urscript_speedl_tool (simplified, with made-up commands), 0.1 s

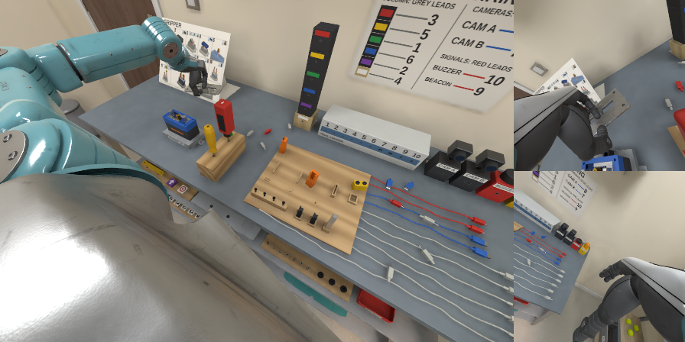R 546 164 -163, 0 100 0, 71 0 71, 96, tips 15 -12 123, 21 106 124, 4 106 125. L -188 368 627, 0 100 3, -16 3 -99, 8, tips 17 -31 106, 18 -63 108, 6 -44 63. Base. Head 45 52. Camera 569, 0 79 61, 100 0 0

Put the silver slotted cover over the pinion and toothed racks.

right: speedl(in_tool([0.000, 0.000, 0.000, 0.00, 0.00, 0.00]), a=5)
right: rq_move(0)
right: set_thumb([0.000, 0.000, 0.000])
right: set_index([0.000, 0.000, 0.000])
right: set_middle([0.000, 0.000, 0.000])
left: speedl(in_tool([-0.209, 0.075, 0.049, -0.02, 0.01, 0.57]), a=5)
left: rq_move(255)
left: set_thumb([0.000, 0.000, 0.000])
left: set_index([0.000, 0.000, 0.000])
left: set_middle([0.000, 0.000, 0.000])
set_base([0.000, 0.000, 0.00])
set_head([0.00, 0.00])
